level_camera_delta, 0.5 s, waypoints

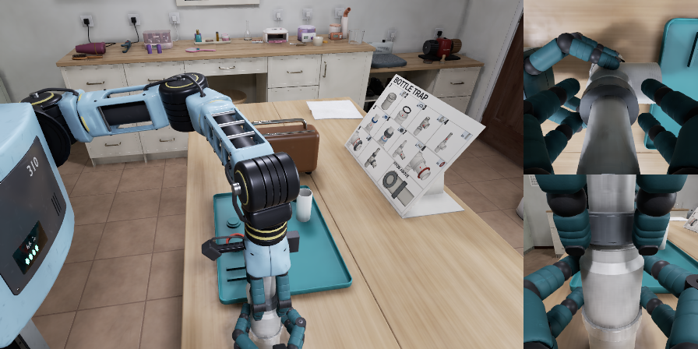R 3 518 345, -17 0 99, 99 0 17, 46, tips 19 -30 131, 19 32 131, -19 32 131, -19 -30 131. L 3 462 349, 0 100 0, -17 0 99, 54, tips 19 35 131, 19 -35 131, -19 -35 131, -19 35 131. Base. Camera 608, 0 55 83, 100 1 0

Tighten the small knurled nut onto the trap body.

R500500500500500500485t500524493i500461484m500462484r500536485 L499499498500505500477t500490500i500509500m500510500r500490500 B500500500
